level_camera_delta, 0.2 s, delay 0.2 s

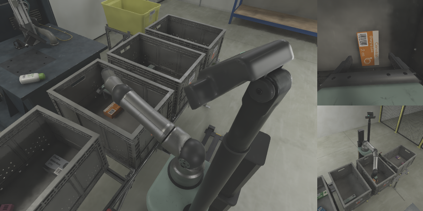R -282 939 940, 0 100 0, -86 0 52, 110. Base. Camera 1047, 2 72 69, 100 -3 0

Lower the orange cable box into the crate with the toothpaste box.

R501555494501500499500 B500500500
